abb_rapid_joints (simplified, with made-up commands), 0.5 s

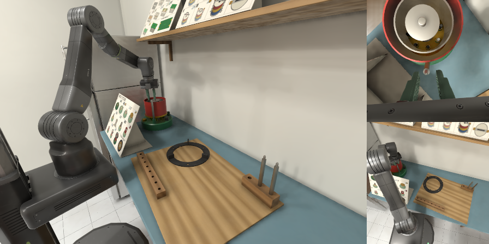R joints -27 37 75 4 58 -19, 595 212 247, 13 12 -98, 70 -72 0, 29. Torso joints 500. Base. Camera -14 -732 520, 63 67 -39, 72 -70 -4
MoveAbsJ [-26.9,37.2,74.9,3.6,58.2,-18.9], v10, fine, tool0;
g_MoveTo 28.9;
Set_torso [499.8];
Set_base [0.0,0.0,0.0];

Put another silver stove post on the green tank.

MoveAbsJ [-17.4,31.7,82.6,5.5,56.7,-28.3], v300, fine, tool0;
